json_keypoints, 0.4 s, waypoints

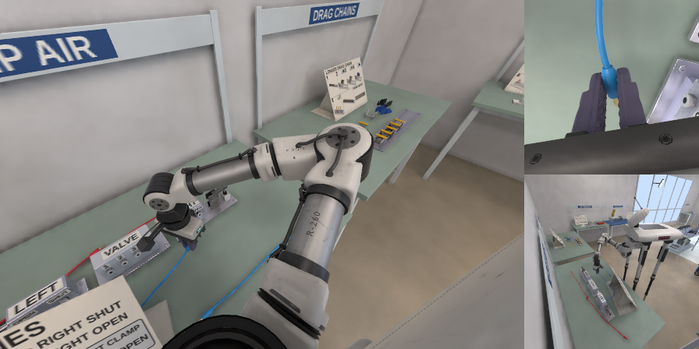R 596 28 87, 0 0 -100, 71 70 0, 12. Base. Head -25 43. Camera 245 -35 633, 66 -31 -68, -43 -90 0
{"arm": {"points": [595.7, 27.7, 206.8, 584.1, 16.1, 86.8, 607.2, 39.0, 86.8]}, "base": [0.0, 0.0, 0.000], "head": [-0.442, 0.754]}

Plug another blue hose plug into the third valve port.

{"arm": {"points": [598.4, 79.4, 208.0, 595.0, 70.4, 87.9, 602.2, 89.6, 88.0]}, "base": [-0.3, 0.3, 0.000]}
